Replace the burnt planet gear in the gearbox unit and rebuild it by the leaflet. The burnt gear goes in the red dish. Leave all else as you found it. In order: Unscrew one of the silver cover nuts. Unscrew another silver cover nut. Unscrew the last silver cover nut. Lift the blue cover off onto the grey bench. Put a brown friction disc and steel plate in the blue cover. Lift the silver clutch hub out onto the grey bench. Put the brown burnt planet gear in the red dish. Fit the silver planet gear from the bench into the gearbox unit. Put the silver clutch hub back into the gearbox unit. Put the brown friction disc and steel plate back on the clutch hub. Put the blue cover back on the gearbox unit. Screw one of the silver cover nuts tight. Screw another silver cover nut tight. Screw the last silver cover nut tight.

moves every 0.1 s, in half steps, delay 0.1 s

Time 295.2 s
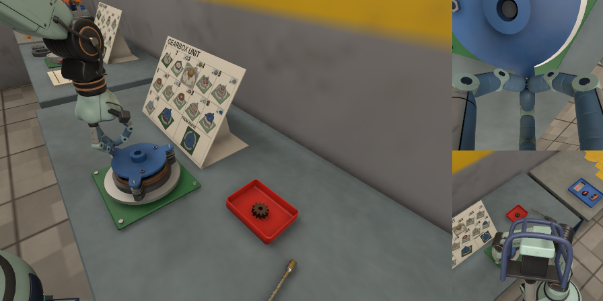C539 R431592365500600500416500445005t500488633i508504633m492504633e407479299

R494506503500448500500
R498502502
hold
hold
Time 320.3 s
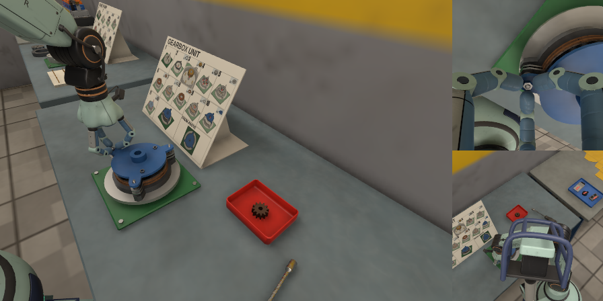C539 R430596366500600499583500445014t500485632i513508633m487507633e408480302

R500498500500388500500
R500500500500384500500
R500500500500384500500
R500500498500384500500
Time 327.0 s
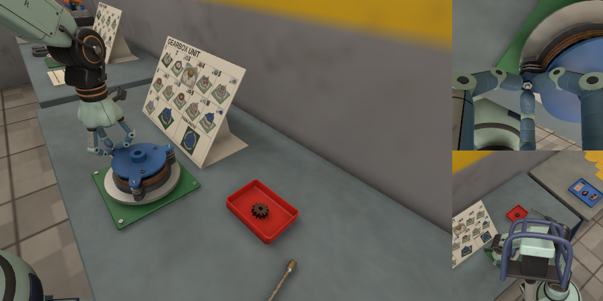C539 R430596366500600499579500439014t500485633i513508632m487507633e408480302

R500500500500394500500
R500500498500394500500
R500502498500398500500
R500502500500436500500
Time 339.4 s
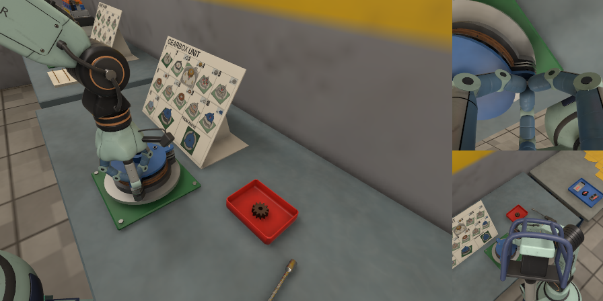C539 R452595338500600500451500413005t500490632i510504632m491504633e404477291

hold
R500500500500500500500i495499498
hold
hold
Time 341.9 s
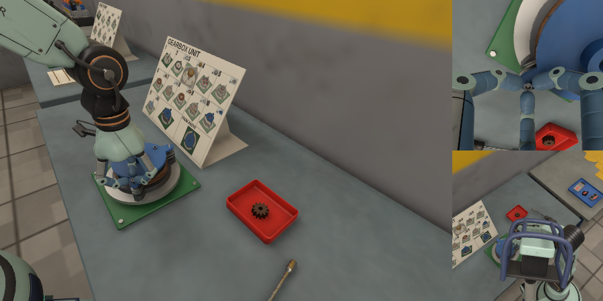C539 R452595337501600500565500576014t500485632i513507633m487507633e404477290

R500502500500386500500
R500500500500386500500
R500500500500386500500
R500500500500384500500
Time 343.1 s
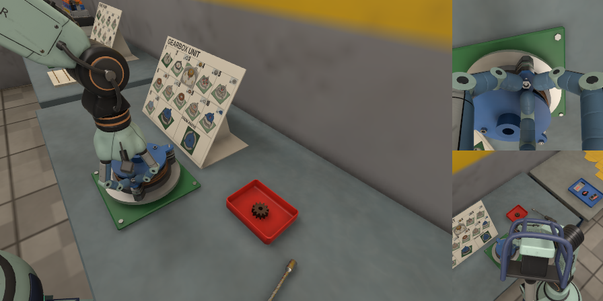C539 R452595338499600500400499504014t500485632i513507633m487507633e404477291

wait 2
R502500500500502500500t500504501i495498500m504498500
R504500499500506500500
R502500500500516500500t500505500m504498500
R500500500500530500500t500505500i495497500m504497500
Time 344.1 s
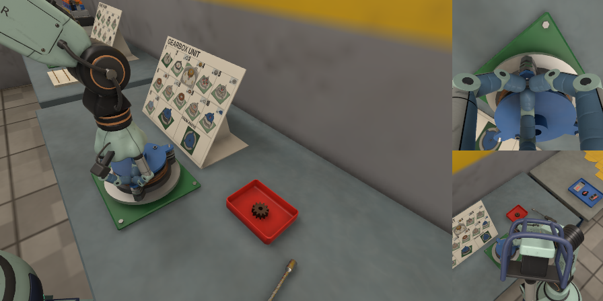C539 R453595338500600500419500558005t500489633i509505633m491505634e405477291

R500500498500614500500t500505497i494496495m505497495
R500500498500614500500t500505497i494495495m507496494
R500502500500612500500t500505497i494495495m508496494
R500502500500612500500i493494495m508496494
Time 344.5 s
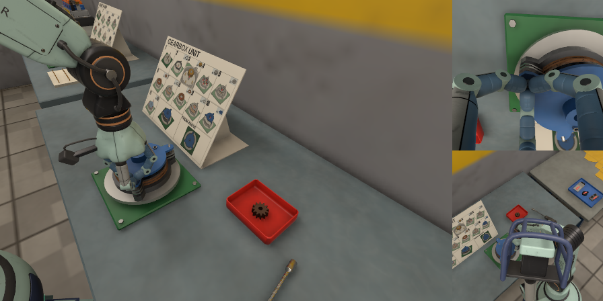C539 R453595338500600500490500600005t500490632i508506633m491505633e405477291

R500502500500612500500
R500502500500614500500
R500502500500614500500
R500502500500614500500
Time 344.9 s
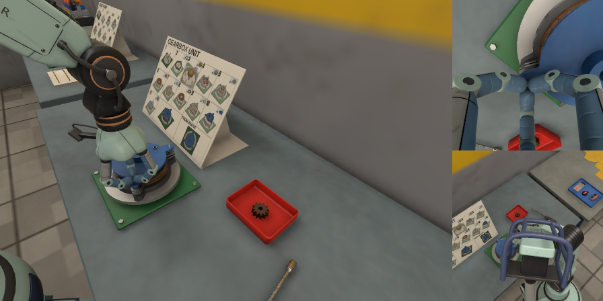C539 R453595338500600500568500573005t500490632i508506633m491505633e405477291

R500502500500614500500
R500502500500614500500
R500502498500614500500
R500502498500612500500i494494495m509496493
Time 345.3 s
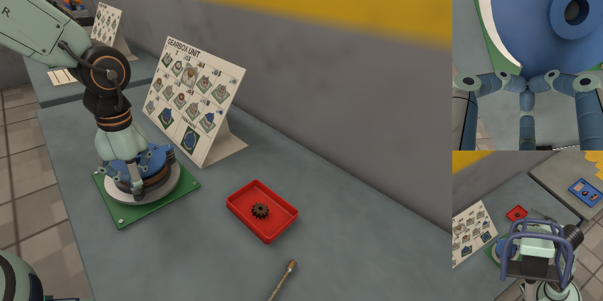C539 R452595338500600500600500497005t500490632i508506633m491505633e405478291

R500502498500612500500
R500502498500612500500
R498500498500614500500
R498500498500614500500
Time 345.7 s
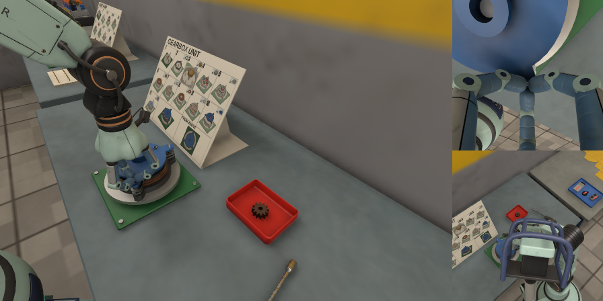C539 R452595338500600500572500430004t500490633i508505633m491505633e405477291

R498500498500612500500
R500502498500614500500
R500502500500612500500
R500502500498604500500
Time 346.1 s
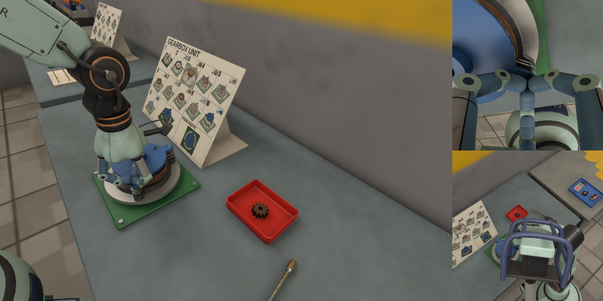C539 R452595338500600500484500401004t500489633i508505633m491504633e404477291

R500502500498566500500
R500502500500522500500
hold
hold
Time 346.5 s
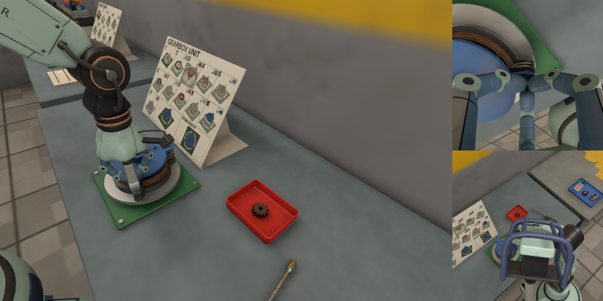C539 R452595338499600500447500415004t500489633i508505633m491505633e405477291

Rt500503499i497497498m505498497
R500502500500496500500t500501500i499500500m501500500
R500502500500490500500t500498500i502501500m498501500
R498502500500478500500t500495500i504502500m496502500
R498502500500442500500
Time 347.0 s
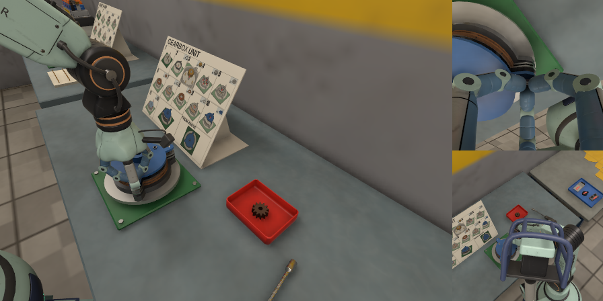C539 R452595338499600500451500413006t500489633i509505633m491505633e405477291

R500500500500406500500t500497500i504502500m497502500
R500500500500390500500i502501500
R500500500500386500500
R502500500500386500500
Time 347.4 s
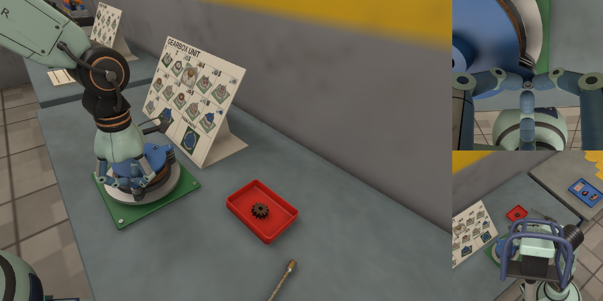C539 R452596338500600499518499402014t500485633i513507633m487507633e405477291

R502500500500386500500
R500500500500386500500
R500500500500386500500
R500500502500384502500
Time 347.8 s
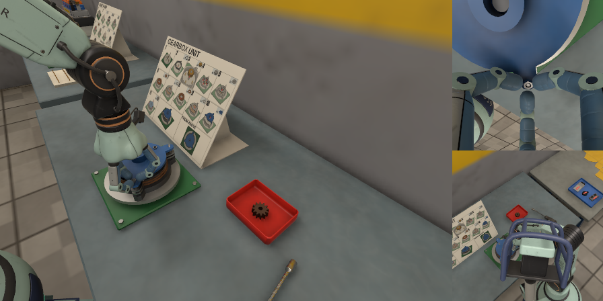C539 R452596337501600499586499449014t500485633i513508633m487507633e405477291

R500500502500386502500
R500500500500386500500
R500500500500386500500
R500500500500386500500
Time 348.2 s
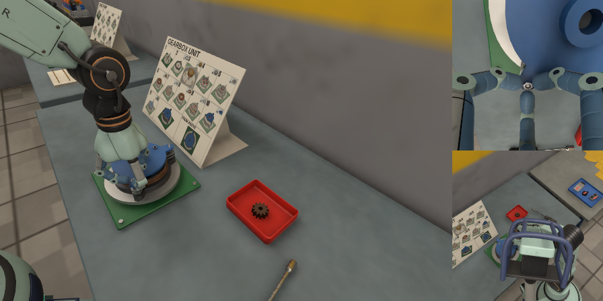C539 R452596337500600500595500532014t500485633i513508633m487507633e405477291

R502500500500386500500
R500500500500386500500
R500500500500386500500
R500500500500384500500
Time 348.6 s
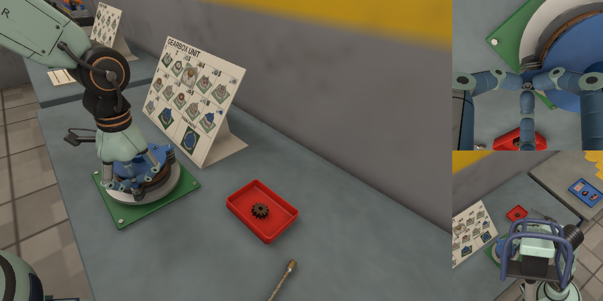C539 R453596337500600500536500593014t500485633i513508633m487507633e405477291

R500500498500388500500
R500500500500386500500
R500500500500386500500
R500500500500384500500
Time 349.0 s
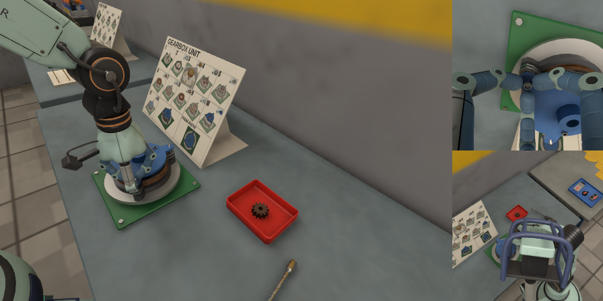C539 R453596338500600501454499589014t500485633i513508633m487507633e405477291

R500500500500384500500
R500500500500384500500
R500500500500392500500
R500498500500436500500
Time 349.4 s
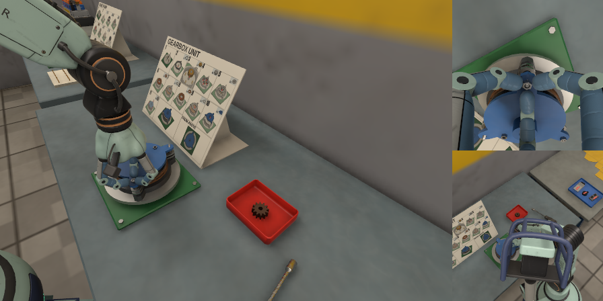C539 R453596338499600500403499523014t500485633i513508633m487507633e405478291

R500498500500476500500
hold
hold
R500502500500502500500t500506500i495497500m505498500
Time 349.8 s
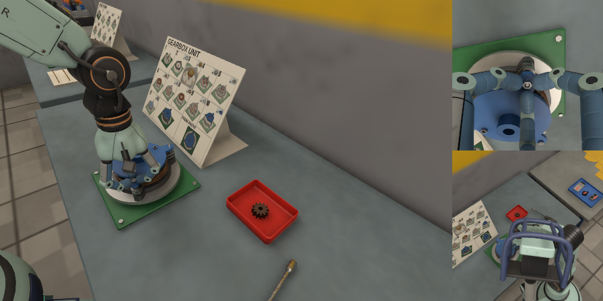C539 R453595338499600500400499503014t500485633i513508633m487507633e405477291

R500502500500506500500
R500500500500516500500m505498500
R500500500500530498500t500503500i495497500m505497500
R498502500500564500500t500501499i498499499m502499499
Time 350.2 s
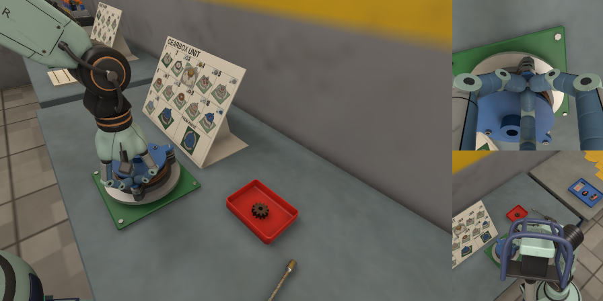C539 R453595338499600500401499512005t500490633i509505633m491506633e405478291

R498502500500596500500t500503497i495498496m504497496
R500504500500612500500t500504496i495498495m505497495
R498502500500614500500t500504497
R498502500500614500500
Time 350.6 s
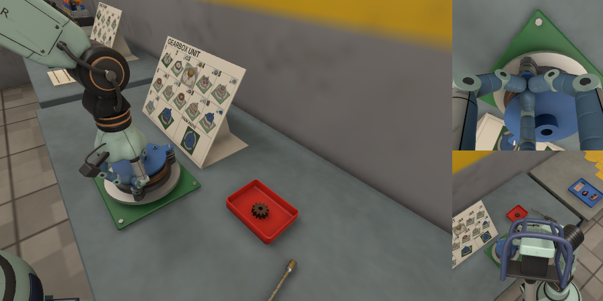C539 R453595338500600501432500574005t500490633i508505633m491505633e405477291

R500500500500614500500
R500500500500614500500
R500500498500614500500t500505497i494496496m507496495
R500500498500612500500
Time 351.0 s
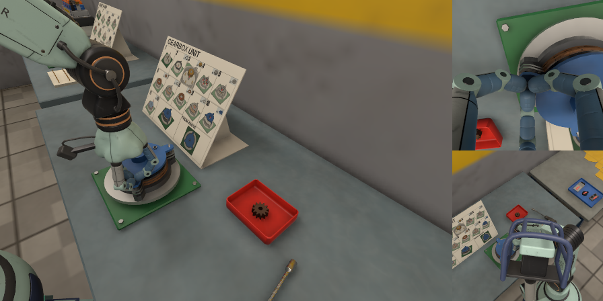C539 R453595338501600500512500599005t500490633i508505632m491505633e405477291

R500500500500612500500t500505497i493495495m508495494
R500500500500612500500
R500502500500612500500
R500502498500612500500
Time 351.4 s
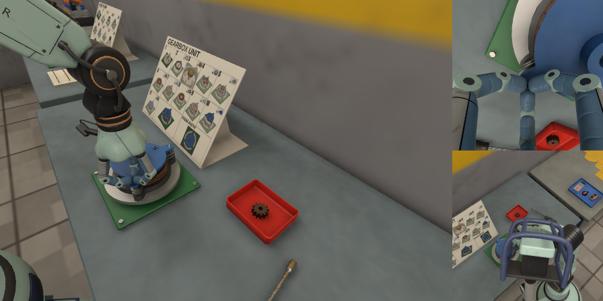C539 R453595338501600500582500557005t500490633i508505633m491505633e405478291

R500502498500614500500
R498502498500614500500
R498502498500612500500
R498502498500614500500
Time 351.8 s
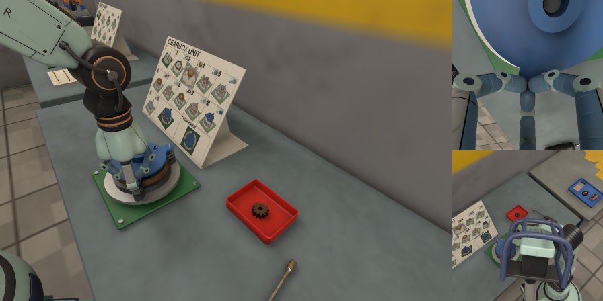C539 R452596338500600499597500476005t500490633i508505633m491505633e405478291

R498502498500616500500
R498502498500614500500
R498502498500614500500
R498502500500614498500
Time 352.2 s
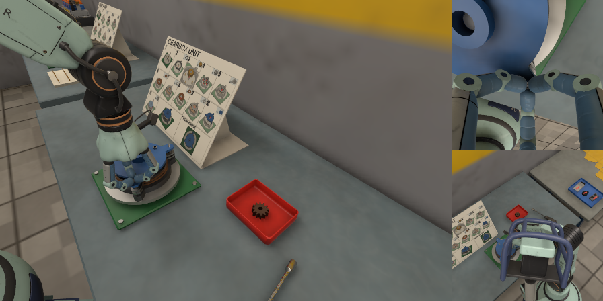C539 R452596338500600499555500416005t500490633i508505633m491505633e405478291

R498502500500612500500
R498502500500612500500
R496502501500606500500
R496502501500564500500
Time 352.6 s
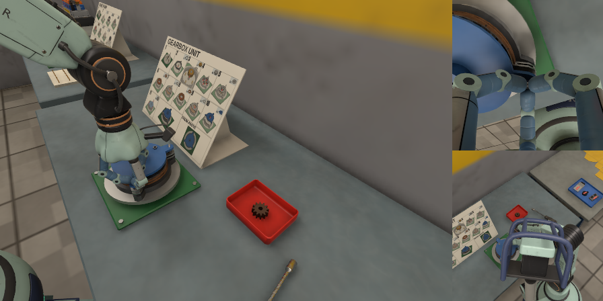C539 R453596338500600500463500407005t500490633i508505633m491505633e405478291

R498502500500524500500
hold
hold
R500500500500500500500
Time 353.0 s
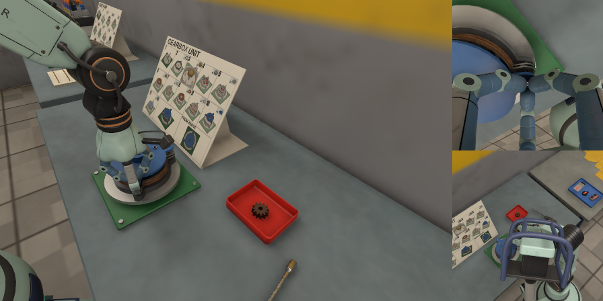C539 R453596338500600500446500416004t500490633i509505633m491505633e405477291

hold
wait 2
R498500500500498500500i495496496m507496495
R498502500500494500500t500502499i498498498m503498498
R498502500500490500500t500499500i501500500m499500500
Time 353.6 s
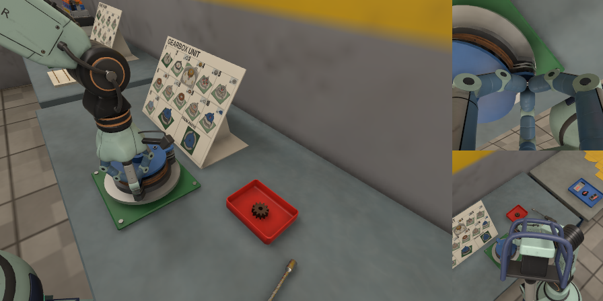C539 R453596338500600500446500416004t500490633i509505633m491505633e405477291

R500502500500480500500t500497500i503501500m497502500
R500502500500444500500t500495500i504502500m495503500
R498500502500406500500
R498498502500388500500m498501500
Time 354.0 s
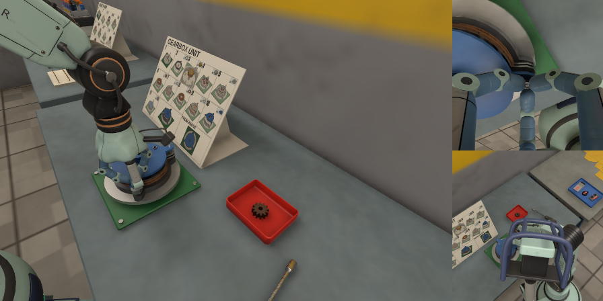C539 R452596338500600500465500406009t500487633i511506633m489506633e405478291

R500498500500384500500i501501500
R500500500500388500500
R500502500500388500500
R500502498500384500500
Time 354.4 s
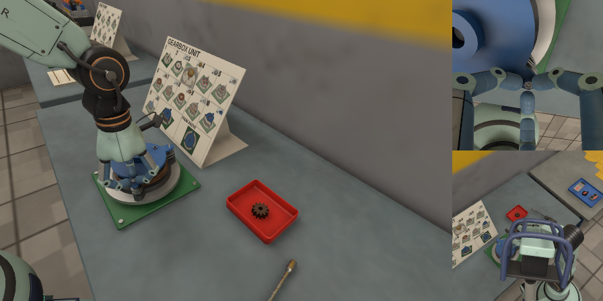C539 R452596338500600500537500407014t500485633i513507633m487507633e405477291

R500500498500384500500
R500500500500384500500
R502500502500384500500
R502500502500386500500
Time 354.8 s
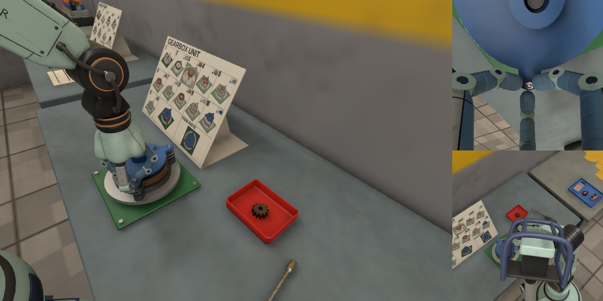C539 R452596337501600500598499479014t500485633i513507633m487507633e405477291

R502500500500386500500
R500500500498386500500
R500500500498386500500
R500500500500386500500
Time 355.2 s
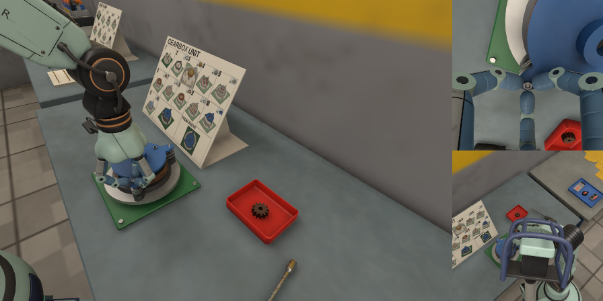C539 R453596337501600500580500561014t500485633i513507633m487507633e405478291

R500500500500388500500
R500500500500386500500
R500498500500386500500
R500498500500384500500
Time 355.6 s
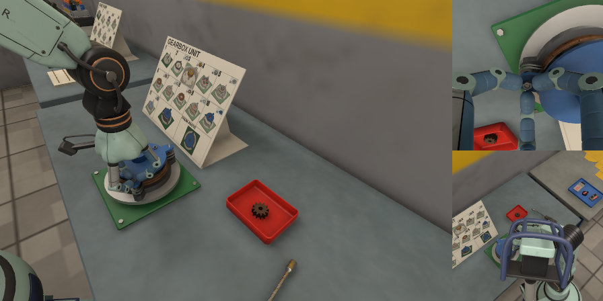C539 R453596338501600500518500598014t500485633i513507633m487507633e405478291

R500500500500386500500
R500502500498384500500
R500500500498388500500
R500500500500388500500
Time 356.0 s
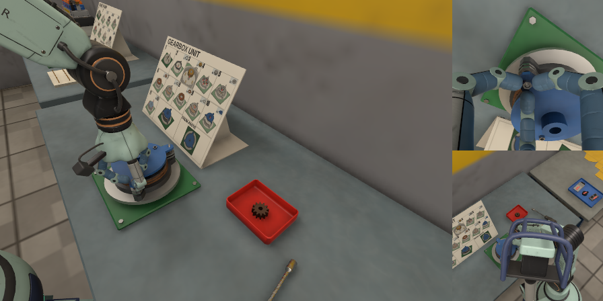C539 R453596338500600500428500569014t500485633i513507633m487507633e405478291

R500500500500392500500
R500500500500434500500
R500500500500476500500
hold
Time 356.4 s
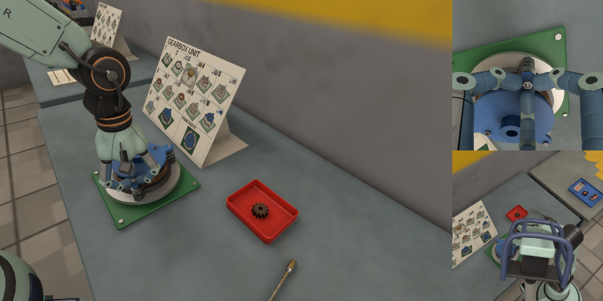C539 R453596338500600500400500506014t500485633i513507633m487507633e405478291

R500500500500500500500
hold
Rt500505500i496497500m504498500
R500500500500502500500
R500502498500504500500t500505500i495497500m504498500
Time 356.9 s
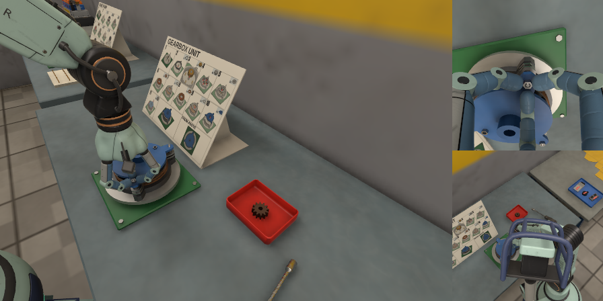C539 R453596338500600500400500505011t500487633i511506633m488507633e405478291

R500502498500514500500t500505500i495498500m505497500
R500500500500532500500t500499500i499500500
R498500500500564500500t500501499i497499498m503498498
R498502500500596500500t500503497i495497495m505497495
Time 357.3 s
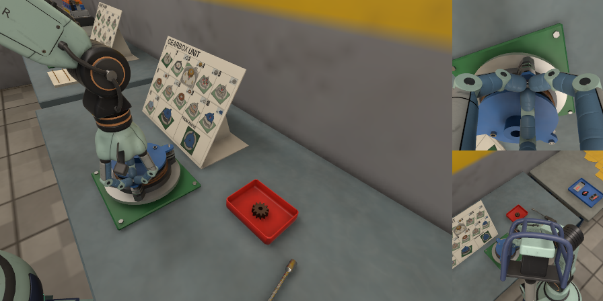C539 R453595338500600500403500523005t500489633i509505634m491505634e405478291

R500502500500610500500
R500502500500612500500
R500502500500612500500t500504497i495496496m506497495
R500502500500614500500t500505497
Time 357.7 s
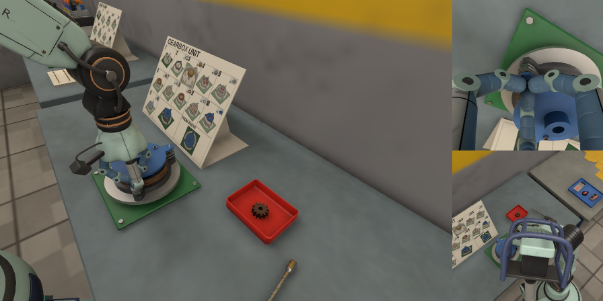C539 R453596338500600500450500586005t500489632i508505632m491505633e405478291

R500502500500614500500i494495495m507496494
R500500500500612500500
R500500498500612500500
R500500498500610500500
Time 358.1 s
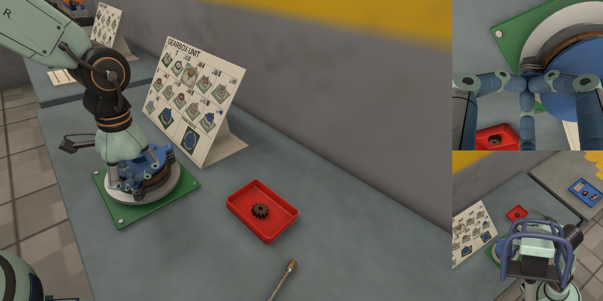C539 R453596338500600500532500595005t500489632i508505632m491505633e405478291

R500500498500612500500
R500500498500614500500
R500500498500612500500
R500500498500612500500
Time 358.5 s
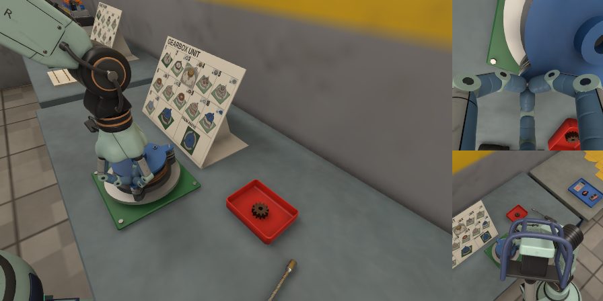C539 R453596338500600500592500539005t500490632i508506632m491505633e405478291

R498500498500614500500
R498500498500614500500
R498500498500614500500
R498500498500612500500i495494495m508496494
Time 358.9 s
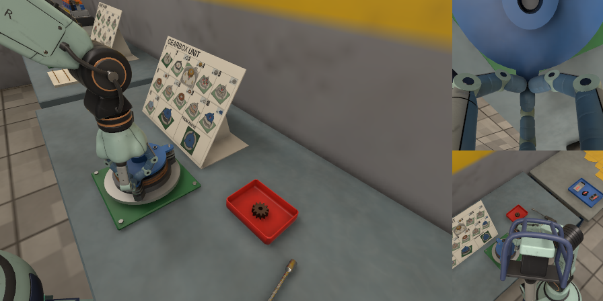C539 R452596338500600499590500456005t500490632i508506632m491505633e405478291

R498500498500612498500
R498500498500614498500
R498500498500612500500
R498500500500612500500
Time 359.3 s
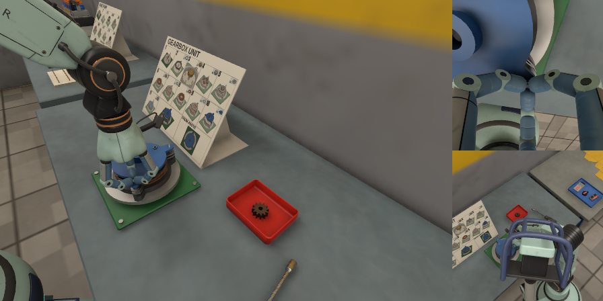C539 R452596338500600499527499404005t500490632i509505633m491505632e405478291

R498502500500614500500
R498502500500606500500
R498502500500566500500
R498502500500526500500
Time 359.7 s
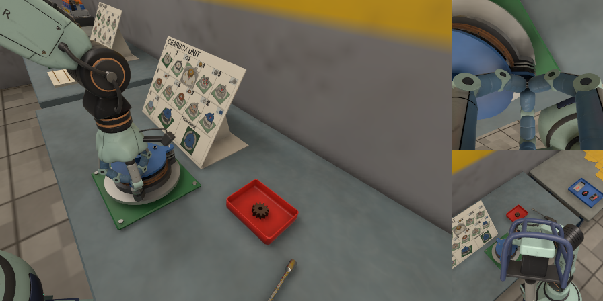C539 R452596338500600500452500412005t500489632i509505632m491505632e405478291

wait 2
R500500500500500500500
hold
Ri494493495m507497495
hold
Ri495494496m506497496
R498500500500498500500t500502499i498498498m502499498
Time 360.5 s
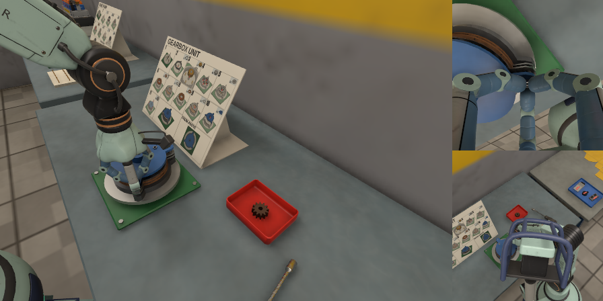C539 R452596338500600500447500415005t500489633i509505633m491505632e405478291

R498502500500496500500t500499500i500501500m499500500
R498502500500492500500t500497500i502502500m497502500
R498500500500484500500t500496500i504502500m496502500
R500500500500450500500i503502500
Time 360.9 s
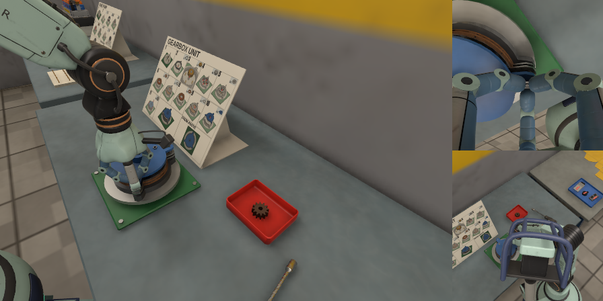C539 R452596338500600500451500413007t500488632i510506632m490505632e405478291

R500500502500412500500i503502500
R502502502500390500500m499501500
R502502500500388500500
R500500500500388500500
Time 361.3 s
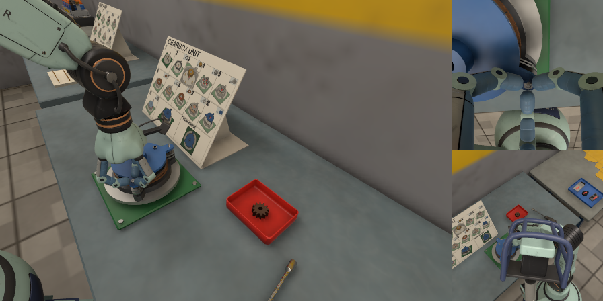C539 R452596338500600499515499401013t500485632i513508632m488507632e405478291

R500500500500386500500
R500500500500386500500
R500500500500386500500
R500500498500386500500
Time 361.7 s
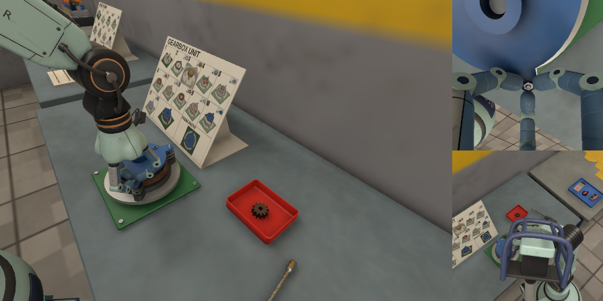C539 R452596338500600500585499447014t500485632i513508633m487507632e405478291

R502500498500386500500
R502500500500386500500
R500500500500386500500
R500500500498386500500
